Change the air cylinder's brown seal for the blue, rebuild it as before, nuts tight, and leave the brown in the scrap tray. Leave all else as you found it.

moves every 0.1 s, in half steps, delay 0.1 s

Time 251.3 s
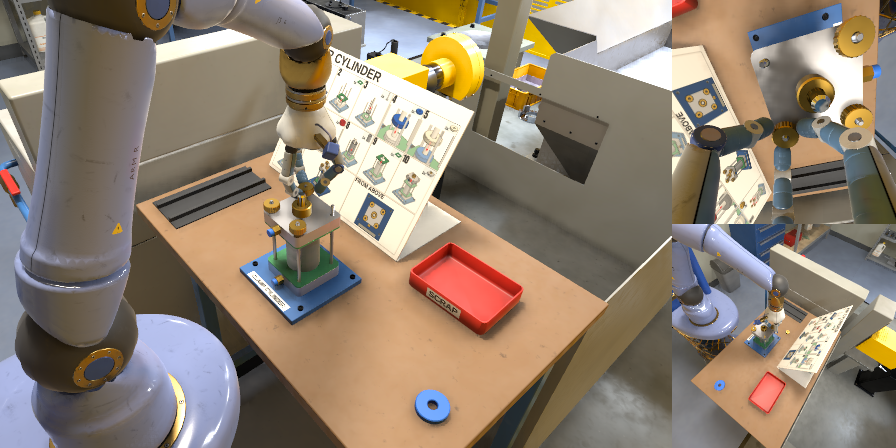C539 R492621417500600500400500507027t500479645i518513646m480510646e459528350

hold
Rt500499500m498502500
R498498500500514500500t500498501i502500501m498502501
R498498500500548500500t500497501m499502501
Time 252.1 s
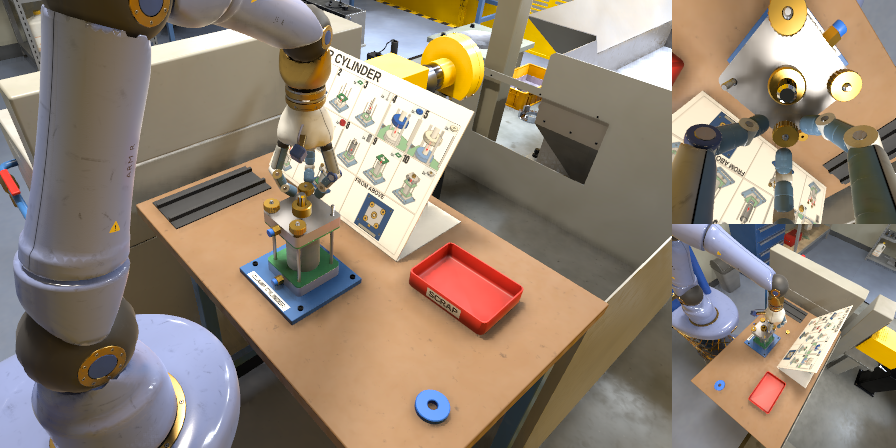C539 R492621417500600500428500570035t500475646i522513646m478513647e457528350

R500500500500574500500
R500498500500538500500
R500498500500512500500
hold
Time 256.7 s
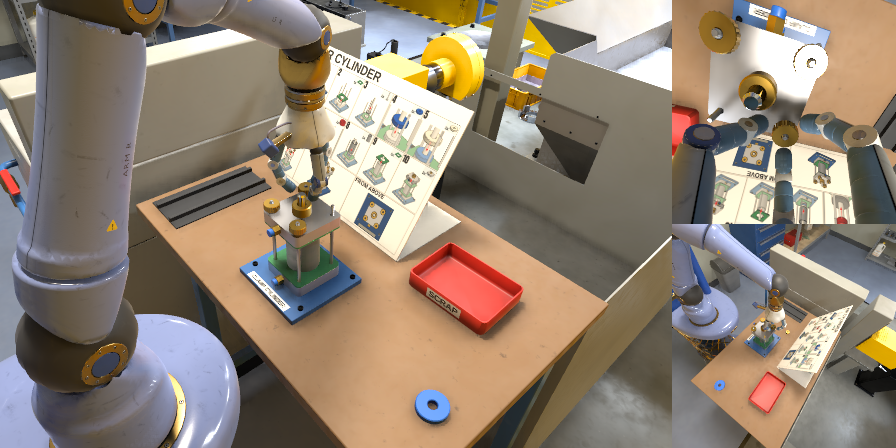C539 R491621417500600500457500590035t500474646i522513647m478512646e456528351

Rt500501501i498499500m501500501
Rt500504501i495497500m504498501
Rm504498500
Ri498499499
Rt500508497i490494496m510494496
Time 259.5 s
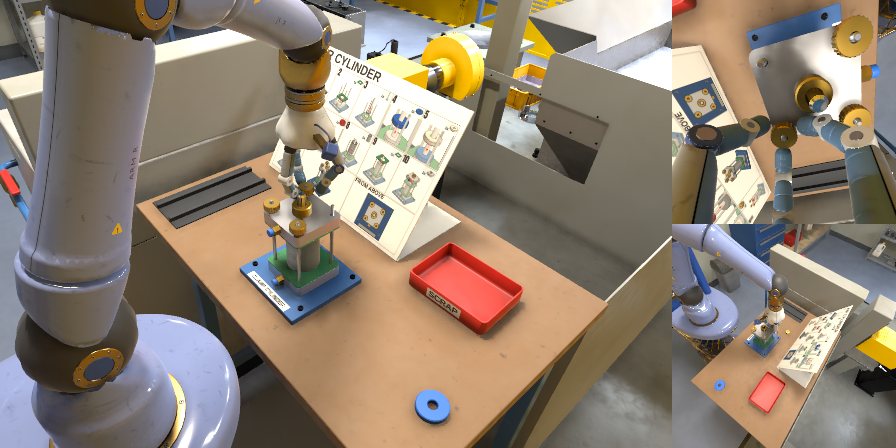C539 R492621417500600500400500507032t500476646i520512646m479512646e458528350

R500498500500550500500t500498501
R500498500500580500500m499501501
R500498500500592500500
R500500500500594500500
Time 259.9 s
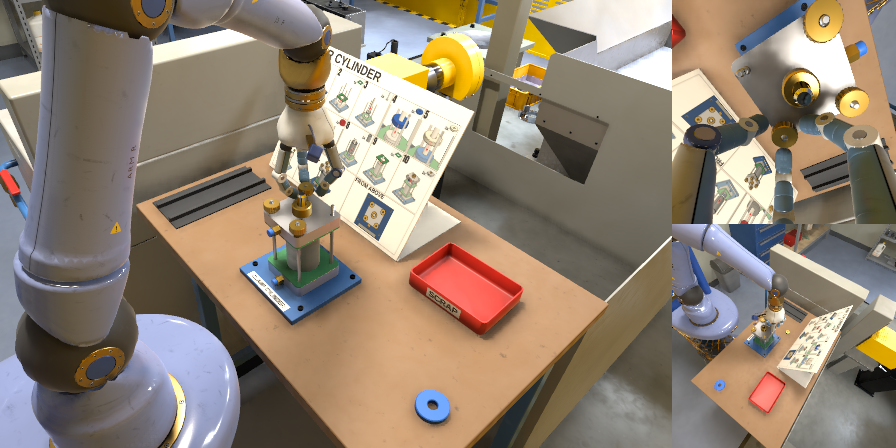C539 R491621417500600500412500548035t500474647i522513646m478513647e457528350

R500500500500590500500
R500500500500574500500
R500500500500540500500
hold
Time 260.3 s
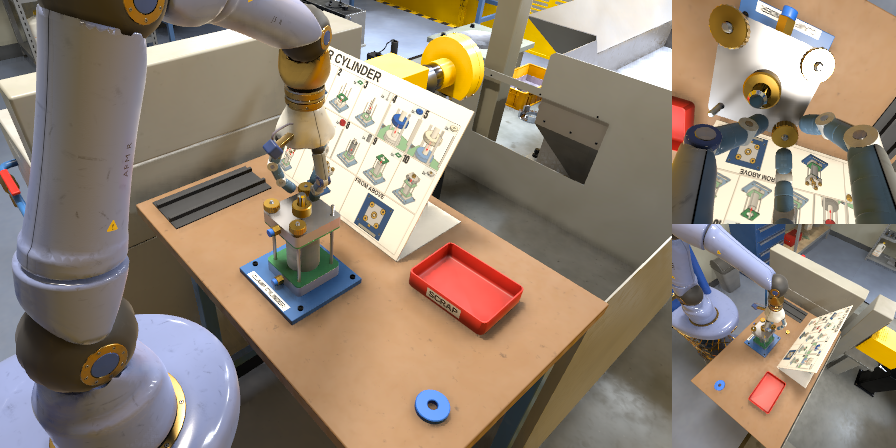C539 R491621417500600500455500589036t500474647i522513646m477513647e456527351

hold
Rt500502500m502499500
Rt500506500i497498501m505497500
Rm505497500
Rt500504500i496498501m505498500
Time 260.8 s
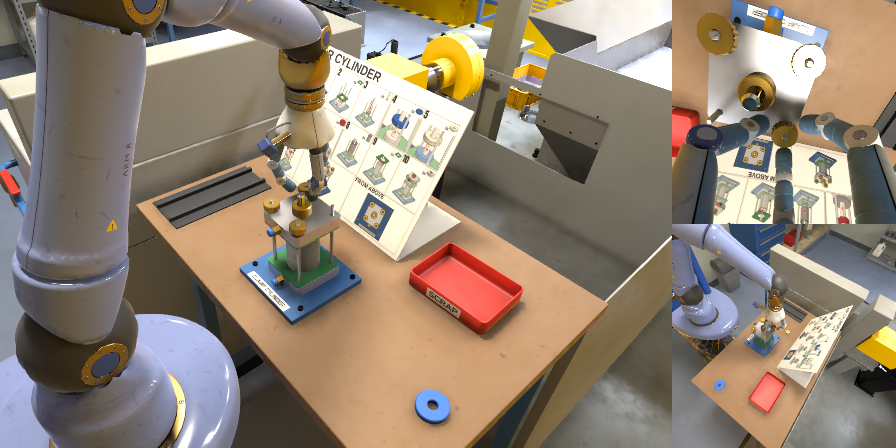C539 R491621417500600500456500590030t500478647i521512647m480511647e456527351

Rt500503499i497498499m504498499
Rt500501500i497498500m502499500
R500500500500498500500
R500500500500470500500i498499500
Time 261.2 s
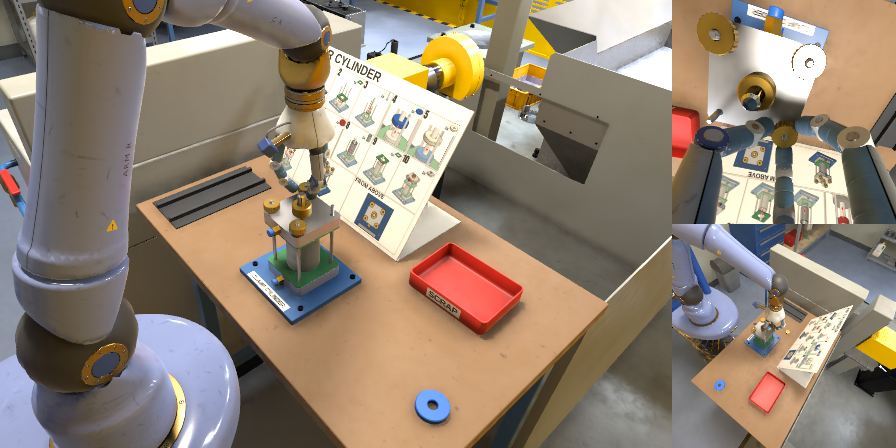C539 R491621417500600500456500590024t500480647i518510647m483510647e456528351

R500500500500432500500i498499499m501499499
R500500500500412500500i498498499
R500500498500406500500t500501499m502500498
R500500498500408500500t500502499i498498498
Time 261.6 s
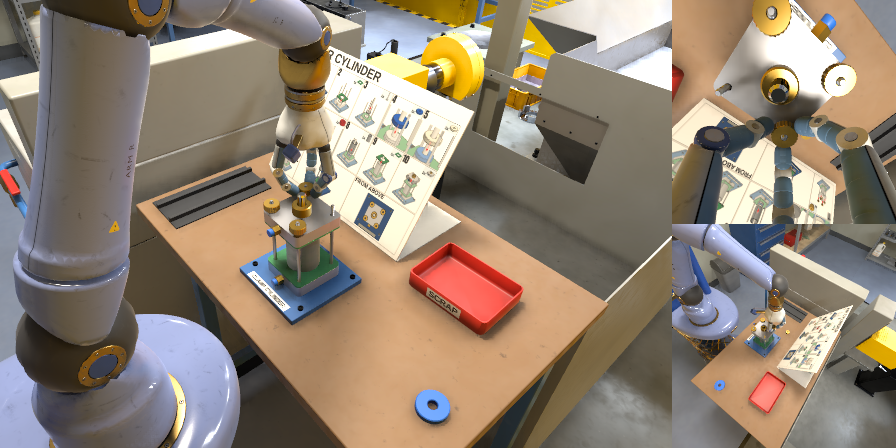C539 R491621417500600500413500548024t500480647i517510647m482509647e457528350

R500500500500412500500m503500499
R500498500500442500500
R500498500500478500500i498498499m504500499
Rt500503499i497498499m505499498
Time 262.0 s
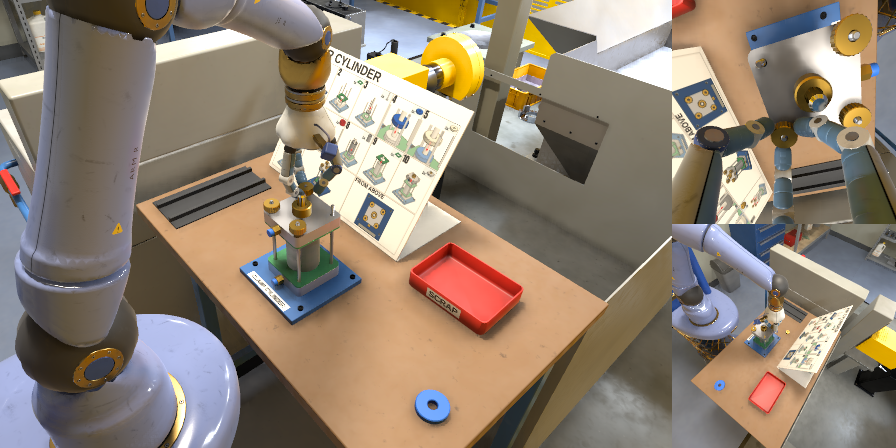C539 R492621417500600500400500507024t500481647i517510646m482510647e458528350

Rt500507497i492495496m510495495
Rt500509496i490494495m511494494
Rt500503499i496498499m504498499
Rt500499501i501501501m499501501
Rt500498500i502501500m498501500
Rt500497500i502501500m498501500
Rt500497500i503501500m498501500
Rt500495500i504502500m496502500
Rm497502500
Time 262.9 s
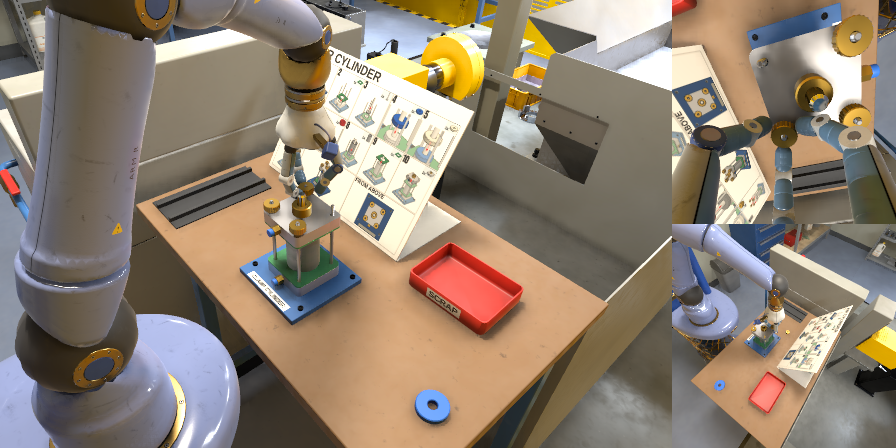C539 R492621417500600500400500507030t500477647i520511646m479511647e458528350

Rt500497500
hold
R500500498500502500500i501501500
R500500500500530500500
R500498500500568500500
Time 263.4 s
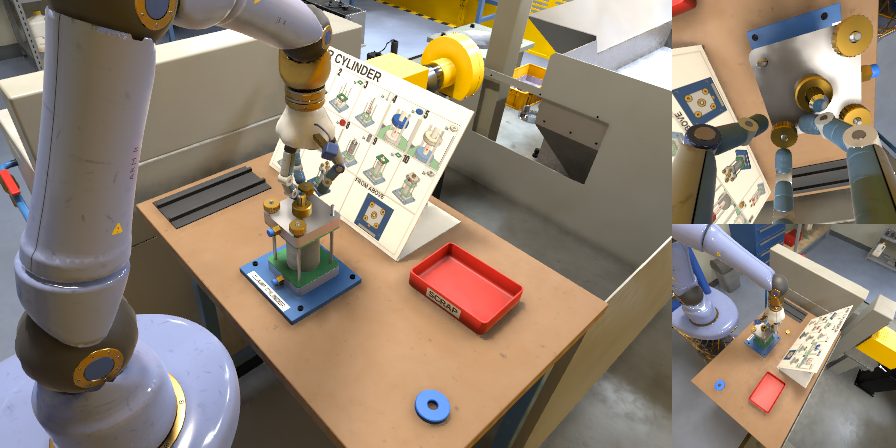C539 R492621417500600500401500511035t500474647i522513646m477513647e458528350

R500498500500588500500
R500500500500594500500
R500500500500592500500
R500500500500588500500
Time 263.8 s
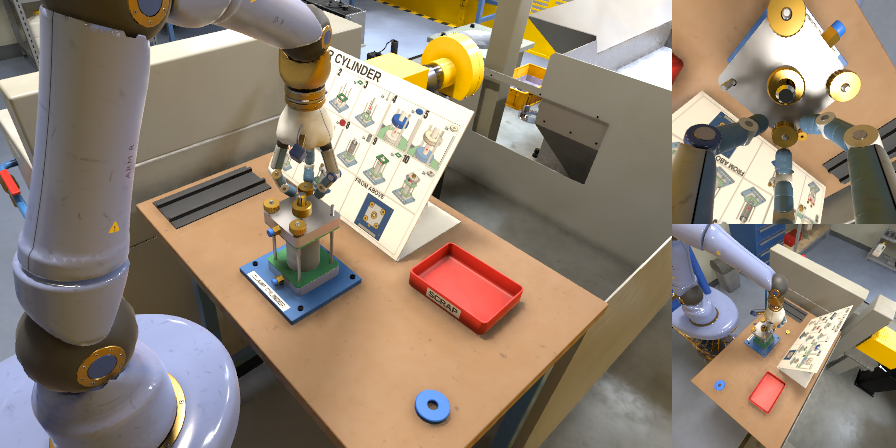C539 R491621417500600500428500570036t500474647i522513646m477513647e457528350

R500498500500558500500
R500498500500522500500
hold
R500500500
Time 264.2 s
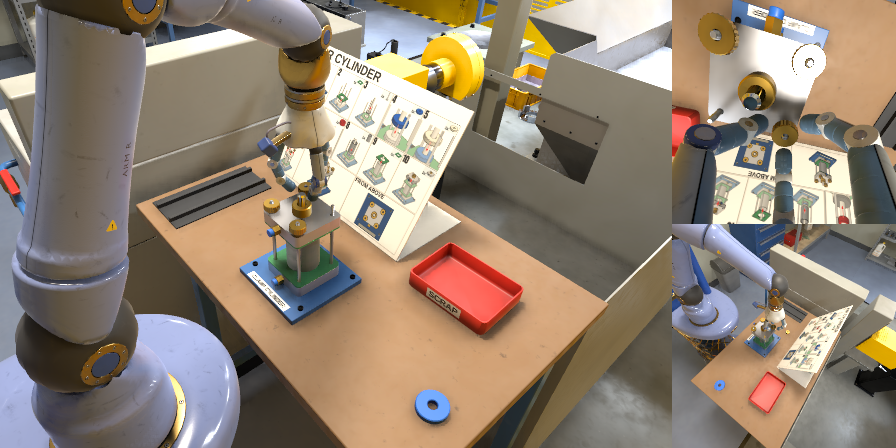C539 R491621417500600500456500590036t500474647i522513646m477513647e456527351

Rt500502500i499499500m502499500
Rt500505500i496498500m505498500
Rt500505500
Rt500505500i496498500m505498500
Rt500503499i498498499m503498499
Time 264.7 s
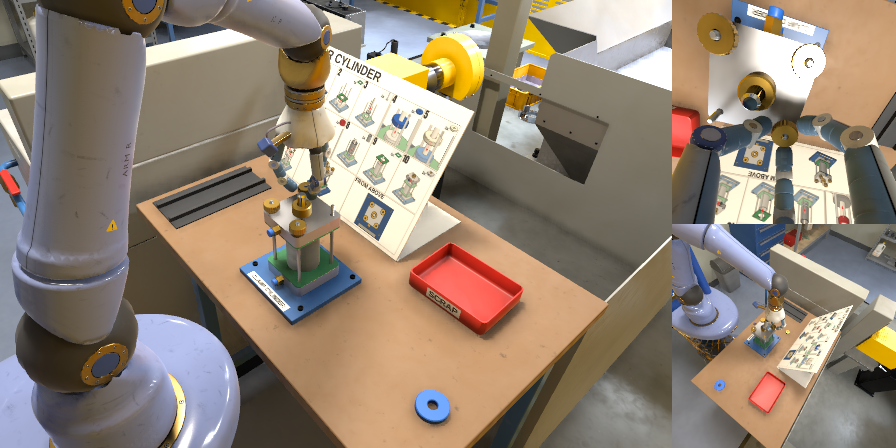C539 R491621417500600500456500590026t500479647i519511646m482511647e456527351

Rt500512495i486492493m514491493
R500500500500498500500t500517491i479488488m521488487
R500500500500470500500t500517491i479488488m521488487
R500498500500432500500t500516492i481488489m519489488
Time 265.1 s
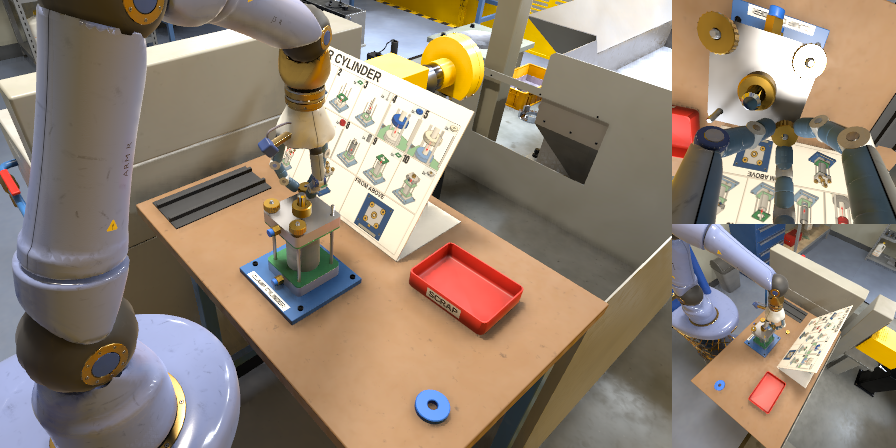C539 R491621417500600500448500585020t500482645i516510645m485509645e456528351

R500498500500412500500i481487488m520489488
R500498498500406500500t500516492
R500498498500406500500m521490488
R500498498500412500500
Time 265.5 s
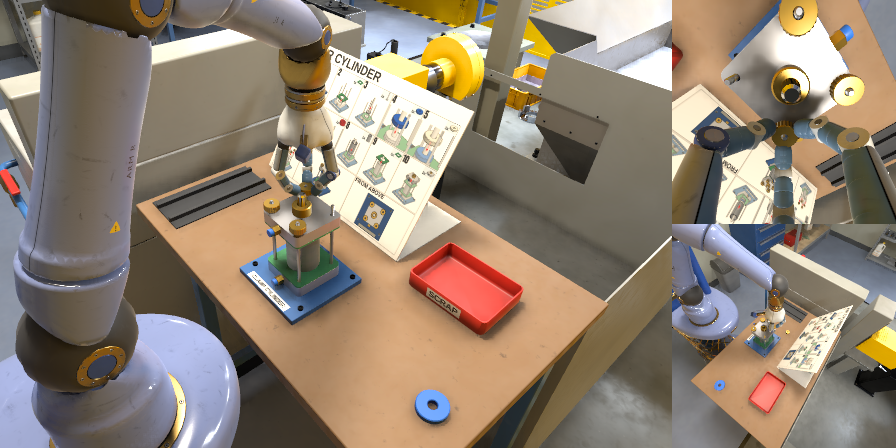C539 R492621417500600500405500532020t500482645i515511645m484508645e458528350

R500498498500442500500
R502498498500478500500
hold
Ri482486489
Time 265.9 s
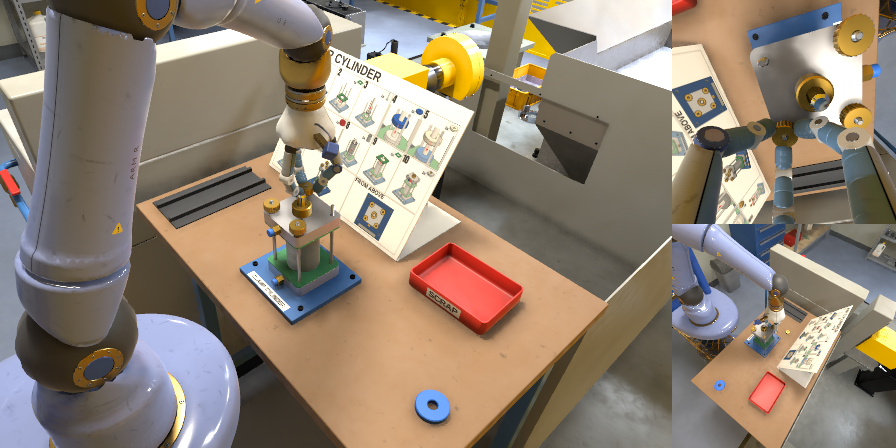C539 R492621417500600500400500507020t500483645i516511645m484509646e459528350

Rt500513494i485488491m518491490
R500498498t500506498i493495497m508496497
Rt500499500i500501500m499500500
Ri501501500
Rt500499499i501501499m499501499
Rt500498499i502501499m499501499
Rt500496500i503501500m498502500
R500500500t500497500
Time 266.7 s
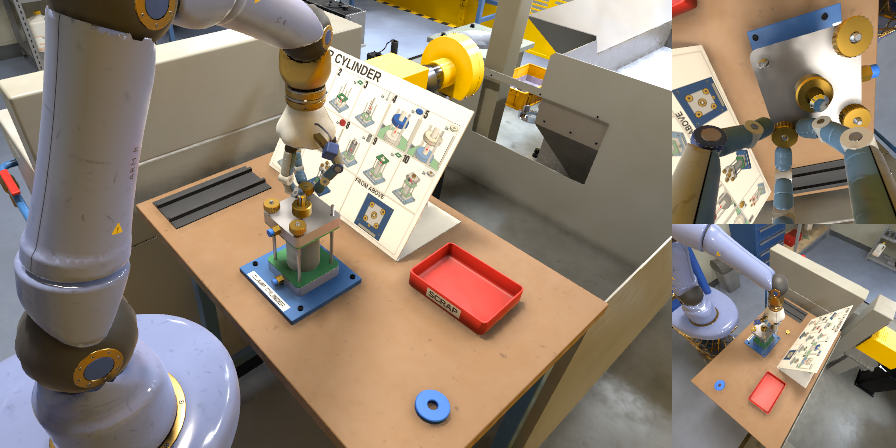C539 R492621417500600500400500507027t500479645i518512645m481510646e458528349

R500500500500502500500i501500500m499501500
R500500500500530500500t500498500i502500500m498501500
R500500500500568500500t500498501i502500501
R500498500500588500500t500498501i502500501m498501501
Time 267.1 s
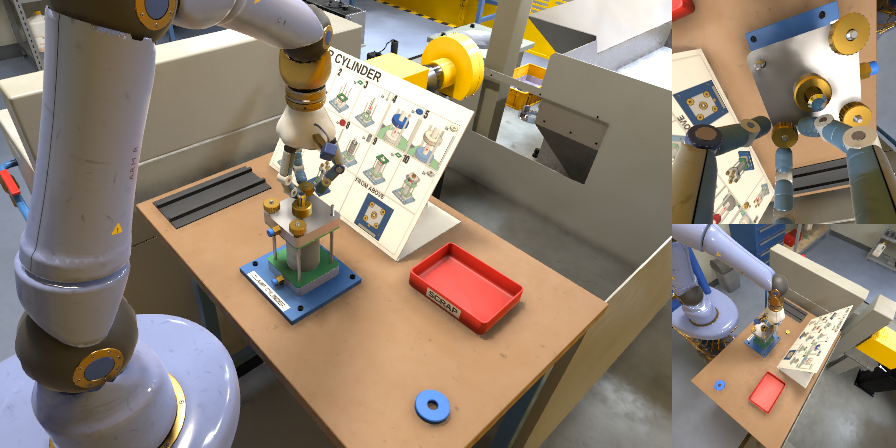C539 R492621417500600500403500524032t500476645i520513645m479512646e458528350

R500498500500594500500i502500501
R500500500500594500500
R500500500500588500500t500499500
R500500500500558500500
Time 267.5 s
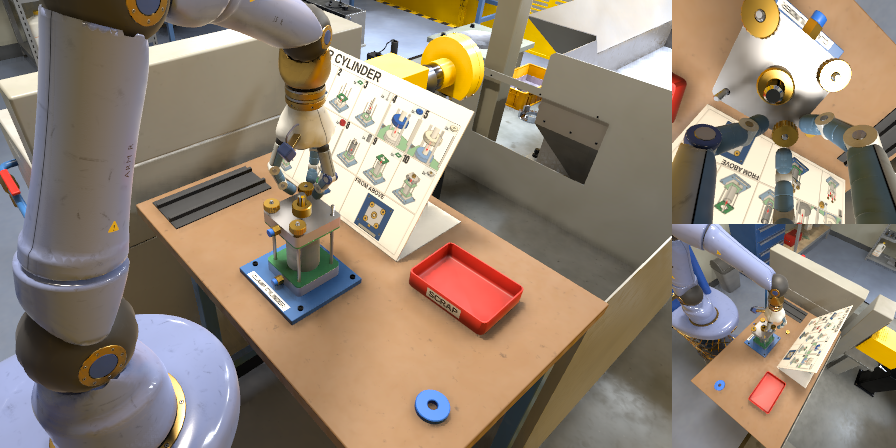C539 R492621417500600500441500581035t500475646i522513646m478513647e456527351

hold
hold
Rt500501500i499500500m502499500
Rt500504500i496498500m505497500
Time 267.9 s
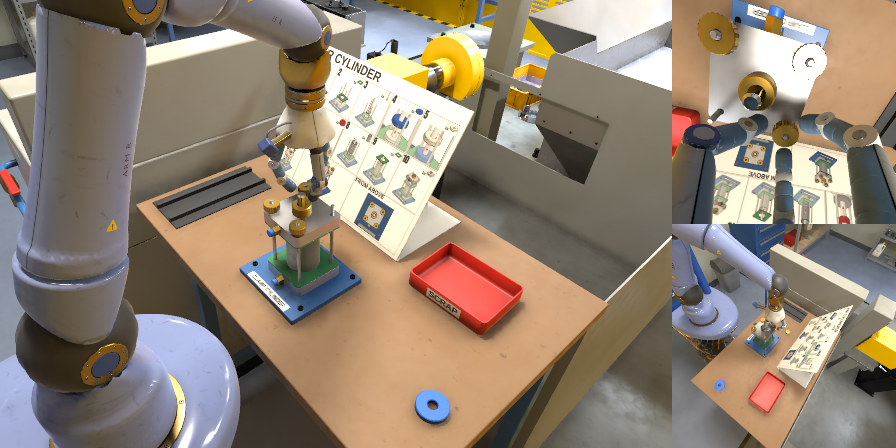C539 R492621417500600500456500590035t500474646i522513646m478513647e456527351

hold
Rt500504500i496498500m504498500
Rt500501499i498499499m503498498
Rt500512495i484491492m516491491
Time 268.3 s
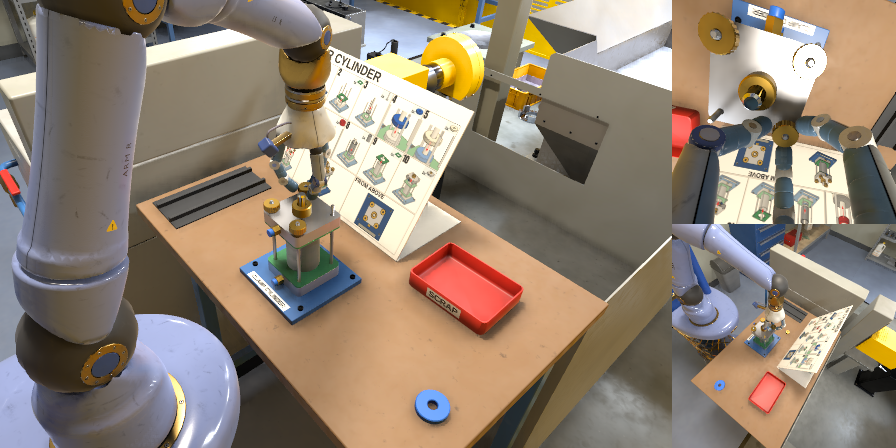C539 R492621417500600500456500590026t500479646i519511647m483510647e456527351

Rt500522488i472484481m529484480
R500498498t500529481i463478467m538479467
R500498498500498500500t500527482i463479468m537480468
R498496498500470500500t500525484i464481470m536481470
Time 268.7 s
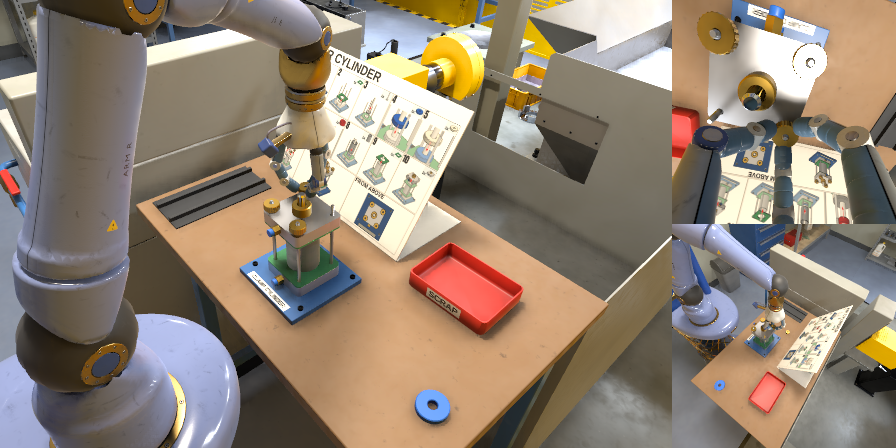C539 R492621417500600500456500590019t500484644i517509645m485507645e456528351

R498496498500434500500i464481471
R500496500500412500500
R500496500500404500500t500524485i466480471m537483470
R500496498500406500500
